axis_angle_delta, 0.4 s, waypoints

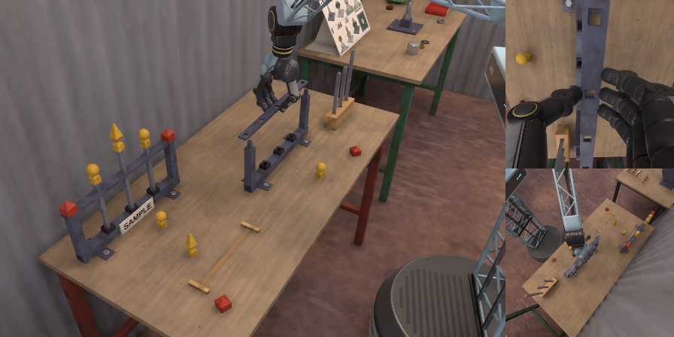R 743 -141 220, 5 -1 -100, 95 -30 5, 22, tips 0 -22 174, 30 23 177, 0 23 177, -30 23 177. Base. Camera 519 1135 964, 18 -77 -61, -97 -23 0

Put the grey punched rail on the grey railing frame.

position: -1.0 0.3 0.0; rotation: 0.96 0.28 -0.02 0.5; gripper: 0.7; thumb: 0.0 2.0 -0.8; index: 0.0 -1.2 -0.4; middle: 0.0 -1.3 -0.5; ring: 0.0 -1.1 -0.4
base: 0.0 0.0 0.0
